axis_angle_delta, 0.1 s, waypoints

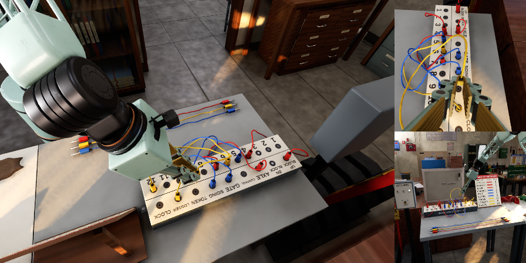R 461 -761 199, 49 -7 -87, -14 -99 0, 13. Base. Camera 361 -997 700, 27 56 -79, 93 -38 5

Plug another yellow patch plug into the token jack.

position: -0.1 0.0 -3.8; rotation: -0.38 -0.72 -0.57 0.1; gripper: 0.0
base: 0.0 0.0 0.0
